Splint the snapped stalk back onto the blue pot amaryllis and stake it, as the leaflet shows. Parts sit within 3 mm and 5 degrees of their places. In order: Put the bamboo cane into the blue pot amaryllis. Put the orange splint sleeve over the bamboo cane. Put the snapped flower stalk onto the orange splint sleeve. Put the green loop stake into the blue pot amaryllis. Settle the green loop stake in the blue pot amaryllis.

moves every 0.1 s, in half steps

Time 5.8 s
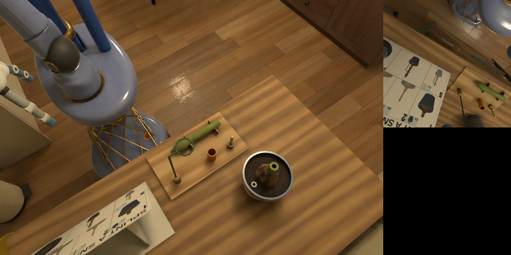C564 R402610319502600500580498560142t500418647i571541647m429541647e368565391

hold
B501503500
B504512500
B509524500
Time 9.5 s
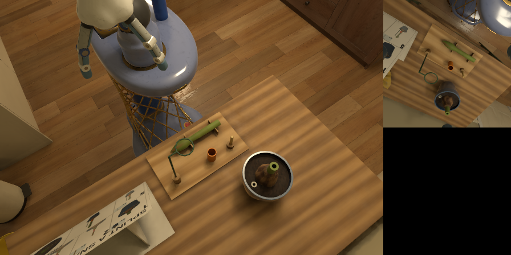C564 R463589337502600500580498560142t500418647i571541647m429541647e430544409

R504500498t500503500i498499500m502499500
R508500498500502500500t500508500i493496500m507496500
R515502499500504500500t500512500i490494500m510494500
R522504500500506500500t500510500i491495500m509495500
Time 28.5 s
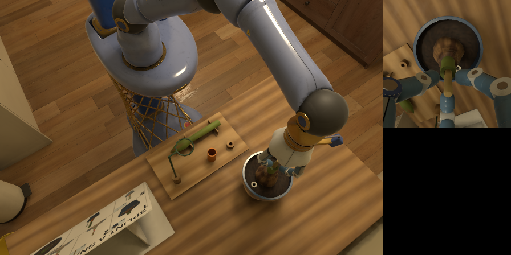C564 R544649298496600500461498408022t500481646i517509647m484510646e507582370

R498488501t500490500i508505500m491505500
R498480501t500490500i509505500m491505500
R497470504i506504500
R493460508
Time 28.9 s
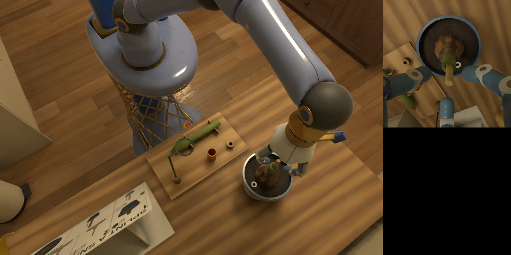C564 R543644299496600500461498408042t500471646i525514647m475515646e506580371

R486452516500502500500
R473454527500510500500
R461460539500520500500
R452474548500524500500
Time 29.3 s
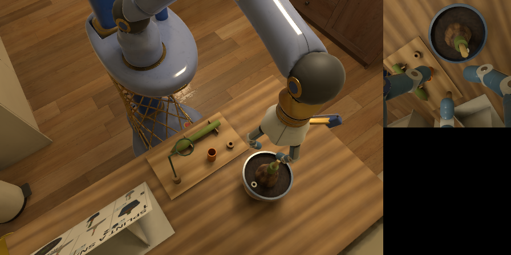C564 R536634305497600500452498412044t500470646i526515647m474515646e503571378

R448492552500524500500
R444510550500522500500e477458558
R443524543501522502500
R447538537501522502500
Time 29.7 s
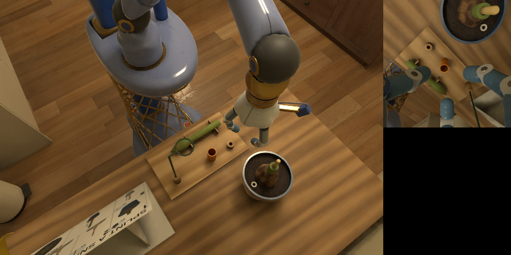C564 R524638316498600500437498422044t500470646i526515647m474515646e497562390

R449548532500522500500
R451554524500520500500
R457558517501520502500
R463562511501520502500
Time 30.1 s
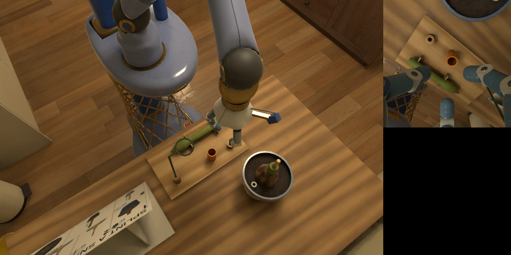C564 R514650321498600501426499433044t500470646i526515647m474515646e494558394

R466566508498520501500
R470568506498514501500
R475570503500508500500
R479572497e523522478
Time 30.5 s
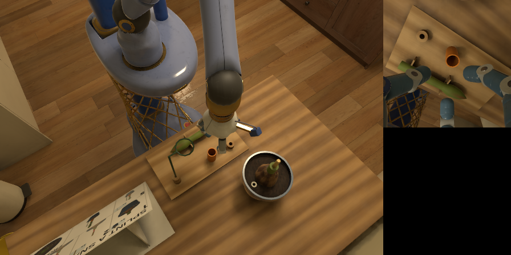C564 R508666322498600501420499440044t500470646i526515647m474515646e497561392

R479572494e525526474
R484566494
R491556495
R496544497
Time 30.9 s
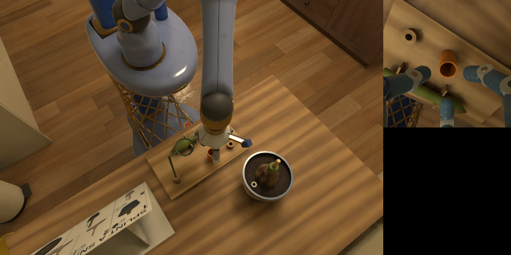C564 R505679321497600501420498440044t500470646i526515647m474515646e502567386

R497534499
R497520499
R500512500
R500506500
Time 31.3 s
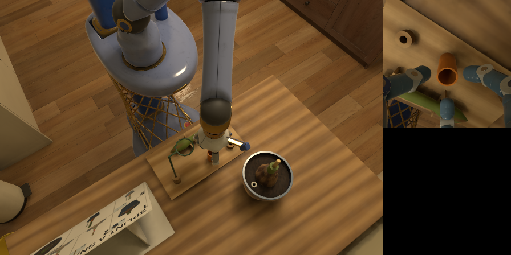C564 R505684321498600501420498440044t500470646i526515647m474515646e503569384

hold
hold
R498508501t500502500i498498500m502499500
R497518499t500503499i495497498m504498499
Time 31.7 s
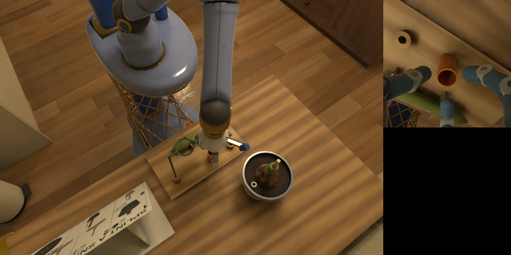C564 R504685321498600500420498440042t500471646i525514647m475515646e504569383

R497526499t500511497i486492494m513492495
R497528504t500501500i498499500m501499500
R497526504t500506498i492495497m508495497
R496522502t500496502i507504503m494503503
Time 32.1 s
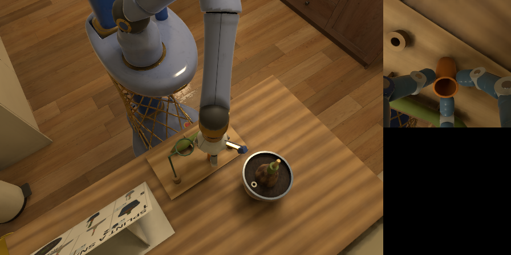C564 R504691321498600500420498440027t500477645i517510644m482511644e505572381

R498514501
Rt500496502i508505503m493504503
Ri503502501m498502501
R500498500
Ri499500500m501500500
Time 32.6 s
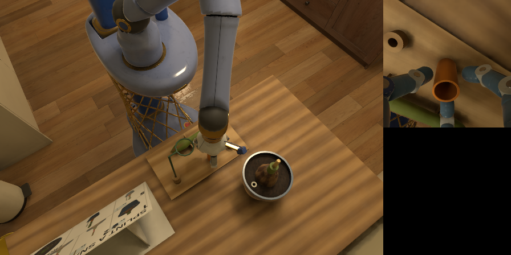C564 R504692321498600500420498440039t500473647i524514647m476514647e505573380

hold
Rt500506500i495497500m505497500
hold
Rt500506500i495497500m505497500
Rt500506500i495497500m505497500
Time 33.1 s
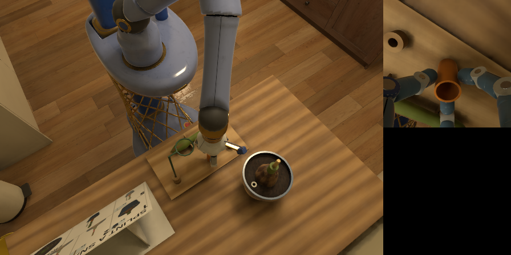C564 R504692321498600500420498440028t500479647i519511647m481511647e505573380

Rt500506500i495497500m505497500
Rt500504498i495497498m505497497
Rt500509495i488493493m513492493
Rt500515492i481489488m520488488
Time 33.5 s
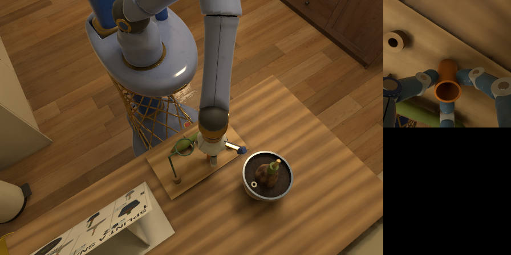C564 R504692321498600500420498440024t500481647i518510646m482510647e505573380

Rt500517492i480488488m521488488
Rt500516492
hold
hold
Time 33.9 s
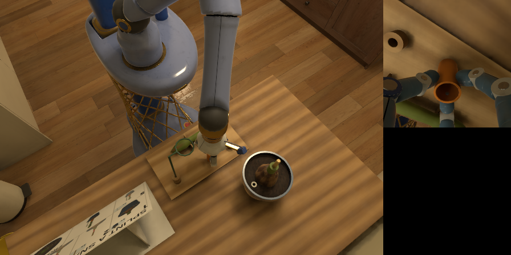C564 R504692321498600500420498440023t500481646i517510646m483510647e505573380

R500496500
R500492500
R500484500
R500476500
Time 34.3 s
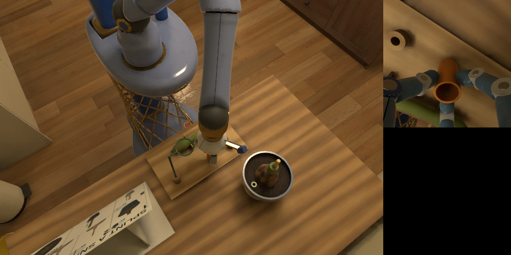C564 R504690321498600500420498440023t500481646i517510646m483510647e505572381

R503464501
R504456503
R505448502
R508442503e491480531
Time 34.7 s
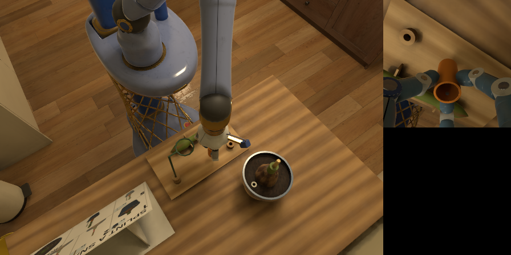C564 R505679321498600500420498440023t500481646i517510646m483510647e502567385

R512436505
R514434506
R515432504
R519432502
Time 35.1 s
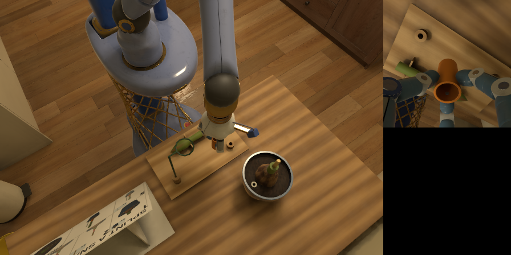C564 R508665323498600500420498440023t500481646i517510646m483510647e498562392

R521432501
R520432499
R523434498
R527436496
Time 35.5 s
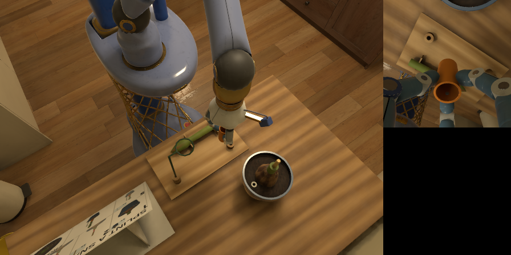C564 R513650322498600500420498440023t500481646i517510646m483510647e494558396

R530436494
R533438491
R538442486
R540446481i482488489m522489487e518516487
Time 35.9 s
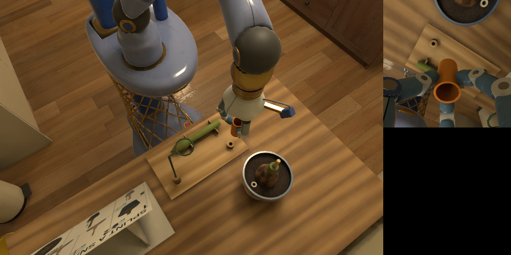C564 R520636320498600500420498440023t500481646i517510646m483510647e494558396

R543452475
R547460468
R550472462
R550484456
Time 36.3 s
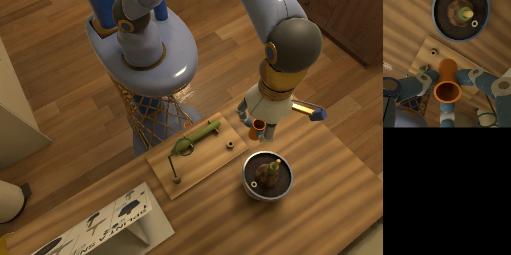C564 R531628313497600500420498440023t500481646i518510646m483510646e499564389

R549496454m520489488
R542504453
R534508457
R528510462
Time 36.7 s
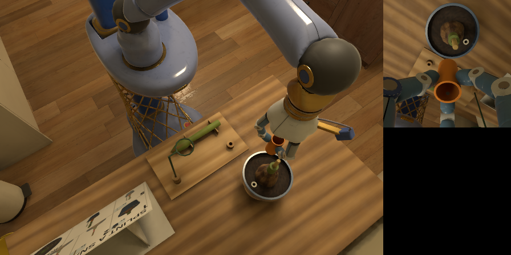C564 R539628303497600501420498440023t500481646i518510646m483510646e504573377

R521512470
R516512479
R511508486
R505506491
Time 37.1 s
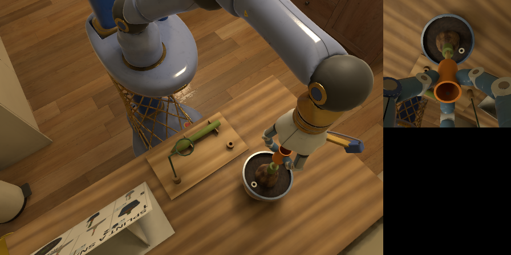C564 R542631299497600501420498440023t500481646i518510646m483510646e505579370

hold
hold
R500498500
Ri480490489m520488488
R500500500
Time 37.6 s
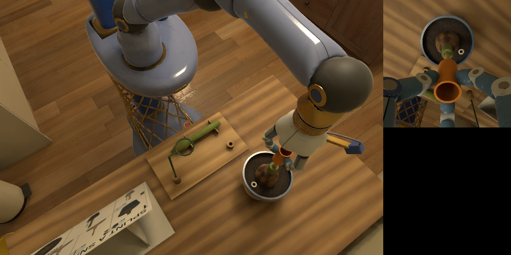C564 R543631299498600500420498440023t500481646i518510646m483510646e505580369

R500504500
R502508499
R502514499
R499520498
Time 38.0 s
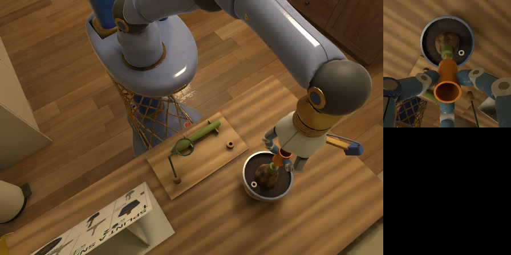C564 R543633299498600500420498440023t500481646i517510646m483510646e505580370

R500522500499500498500
R503522501
R501522502
R500522500
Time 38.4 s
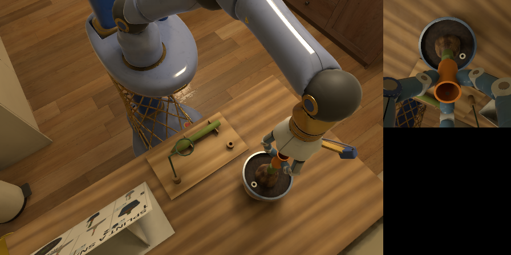C564 R543638299498600500420499440023t500481646i517510646m483510646e506580371

R499522498
R500522500501500497500
R500516500i481488489
R500508500
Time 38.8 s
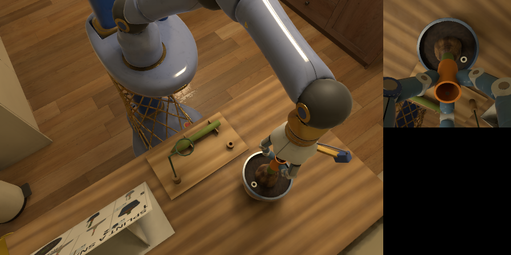C564 R543642298500600501420500440023t500481646i517510646m483510646e507580371

hold
hold
R500500500
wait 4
R498500501
R498502501
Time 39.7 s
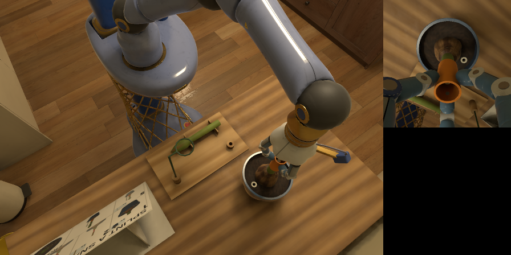C564 R543643298500600501420500440023t500481646i517510646m483510646e507581371

hold
R501504502
R499506503
R499506503
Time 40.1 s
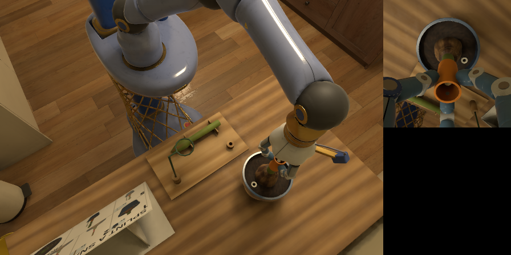C564 R543644299500600501420500440023t500481646i517510646m483510646e507580372

R498506501
R500508500
R502508499
R502508499e510508502
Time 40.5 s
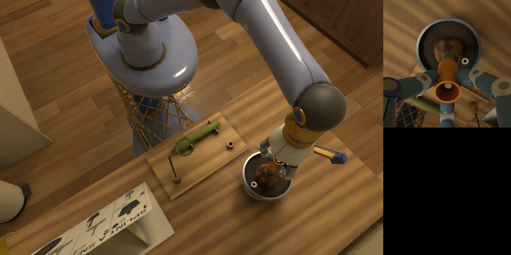C564 R543646299500600501420500440023t500481646i517510646m483510646e507581372

R500508500
R498508501
R498508501
R498508501
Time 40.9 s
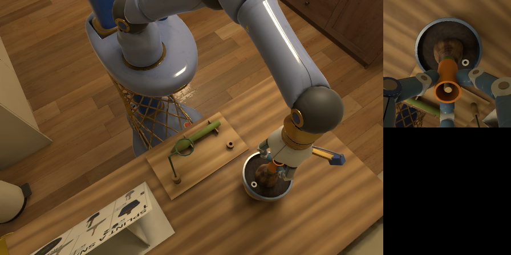C564 R543648299500600501420500440023t500481646i517510646m483510646e509582373

R500508500
R500508500
R500508500
R500506500
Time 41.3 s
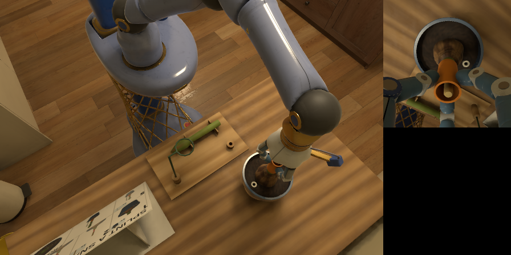C564 R543650299500600501420500440023t500481646i517510646m483510646e509582373

R500508500
R500508500
R500508500
R500508500
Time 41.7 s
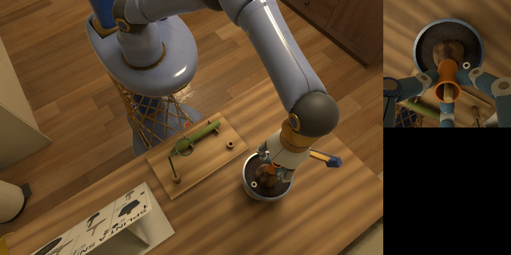C564 R543651299500600501420500440023t500481646i517510646m483510646e509583373

R500508500
R500508500
R500506500
R500506500
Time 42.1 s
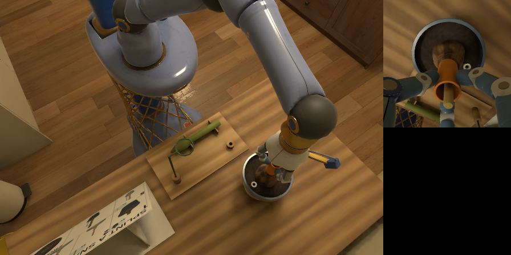C564 R543653299500600501420500440023t500481646i517510646m483510646e510583373

R500506500
R500506500
R498508501
R500500500
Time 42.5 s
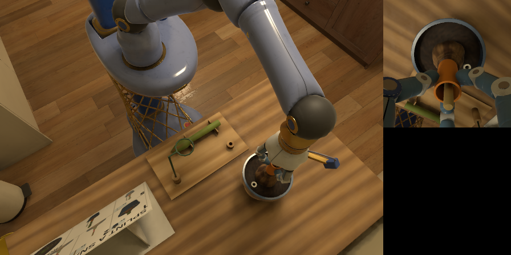C564 R543653299500600500420500440023t500481646i518510646m483510646e510583373

Ri481490489m519489489
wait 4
Rt500515493i482490491m518490491
Rt500507497i492495496m508495496
Rt500499500i500500501m500499500
Rt500499500i501500500m499500500
Rt500498500i501501500m499501500
R498502501i501501499m499501499
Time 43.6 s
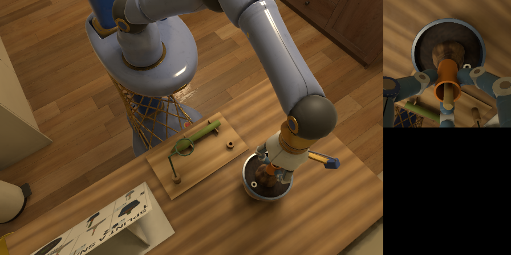C564 R543653299500600501420500440028t500479647i519511647m481511647e510583373

Rt500497500i503502500m497502500
Rt500493500i507504500m494503500
Ri505503500
hold
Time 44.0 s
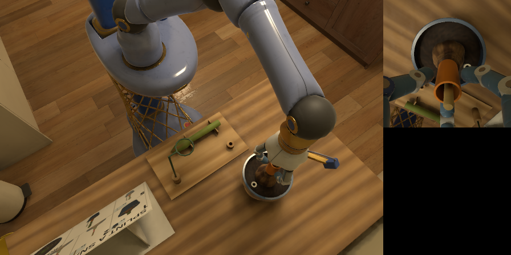C564 R543654299500600501420500440039t500473647i524514646m477514646e510583373

hold
hold
R500496500t500498500i501501500m499501500
R500492500t500493500i506503500m494504500
R500486500t500492500i507504500m493504500
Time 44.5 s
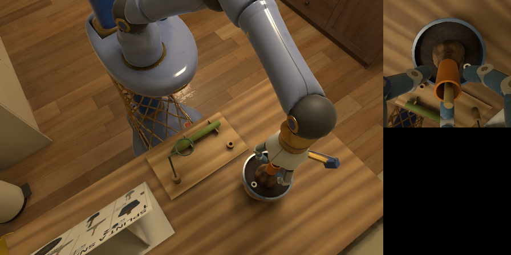C564 R543653299500600501420500440046t500469647i527516646m474515646e510583373

R500480500
R498472501
R496468502
R496460506
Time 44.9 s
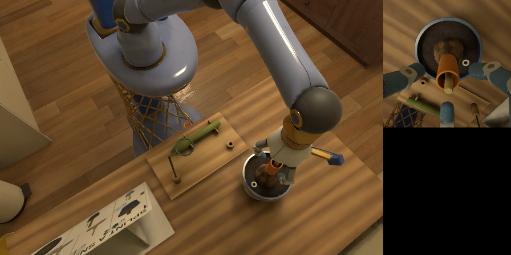C564 R543647299500600500420500440058t500463647i532519646m468518646e508581373

R495454512
R491452518501504502500
R489456523501508502500
R486464527500518500500
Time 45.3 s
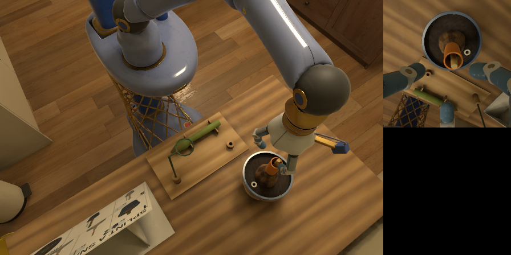C564 R541637303499600500418500442058t500463647i532519646m468519646e506576376

R481474529500528500500
R476484534501532502500
R476490538501534502500
R475496541503534501500e496478546
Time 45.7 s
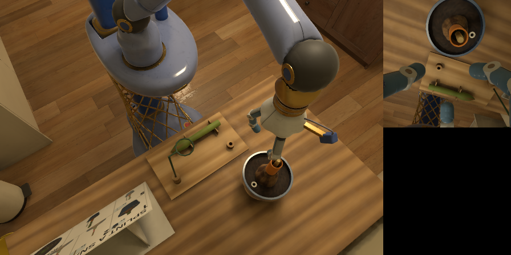C564 R536633310499600501407500463058t500463647i532519646m468519646e504569385

R472500543501532502500
R472506543501532502500
R469512542501532502500
R467516543501532502500
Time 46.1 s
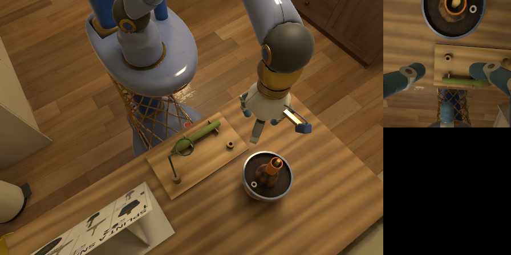C564 R530635320500600501401500487058t500463647i532519646m468519646e502564396

R466520543501534502500
R464524544501534502500
R464528544501532502500
R463532543501532502500e494494543
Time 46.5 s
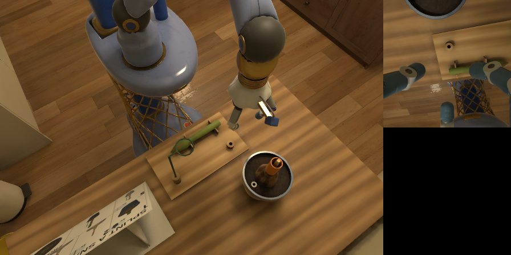C564 R522640330500600501401500512058t500463647i532519646m468519646e499560405

R462532541501532502500
R463534538501532502500
R464538535501534502500
R464542531501534502500
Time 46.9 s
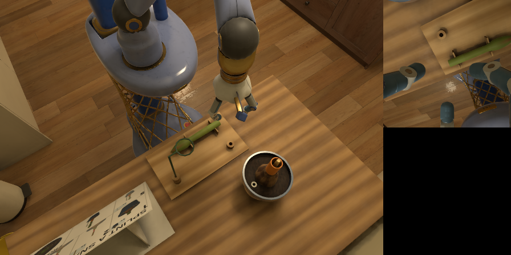C564 R514648339500600502407499537058t500463647i532519646m468519646e498559413

R465544528501532502500
R465546524501532502500
R467548523501532502500
R467550518500532500500
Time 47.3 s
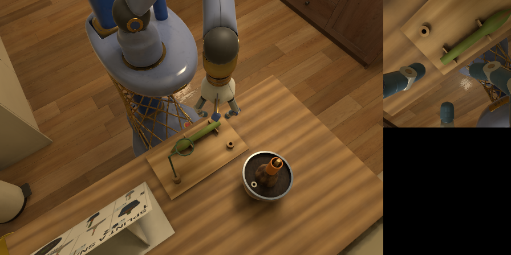C564 R507658345500600502419498559058t500463647i532519646m468519646e499561417

R469550513500532500500
R470552508501534502500
R474552506501532502500
R477550502500526500500
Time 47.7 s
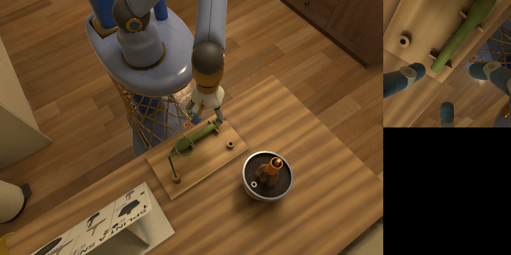C564 R501670347500600503436498577058t500463647i532519646m468519646e504565415

R478548500500518500500
R480546496500510500500
R484544494e521520474
R488538495
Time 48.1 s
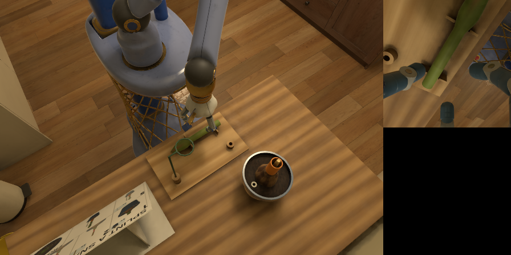C564 R497681347500600503444497583058t500463647i532519646m468519646e509569409

R493532495
R493526495
R496520495
R497514499
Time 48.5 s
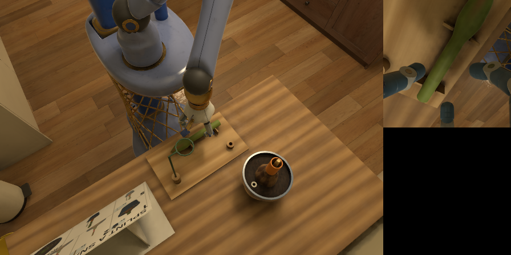C564 R496687346500600503443497582058t500463647i532519646m468519646e511572404

R497506499
R499502498
hold
hold
hold
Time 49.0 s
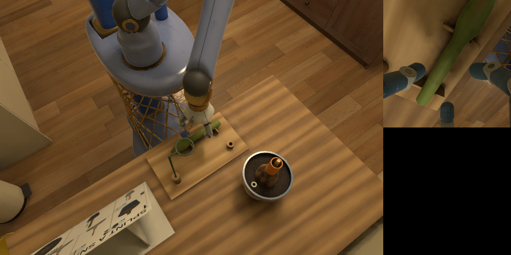C564 R495688345500600503443498582058t500463647i532519646m468519646e511572403

R500506500t500502500i498499500m502499500
R500514500t500507498i492495498m508495498
R500522500498500501500t500502500i498499500m502499500
R500528500m499500501
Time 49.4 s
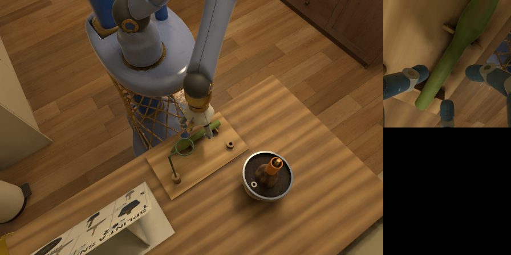C564 R495691345500600503443498582048t500467646i528516645m473516646e513574402

R500530500
R500528500
R500524500t500499500
R499518498
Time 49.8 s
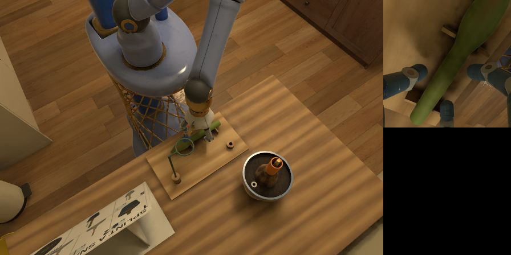C564 R496697345500600502443498582053t500465647i530517646m470517647e515577399

hold
R498502501
hold
hold
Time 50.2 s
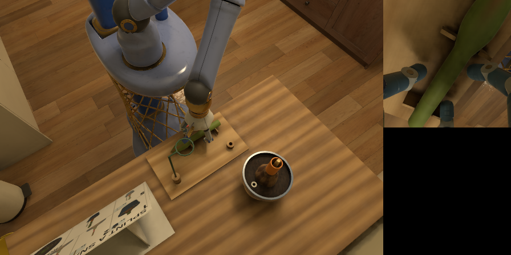C564 R495698345500600502443498582053t500465646i530517646m470517647e515578398

Rt500503500i498499500m503498499
Rt500505500i496498500m505497499
hold
Rt500505500i496498500m504498500
Rt500505500i496498500m504498500
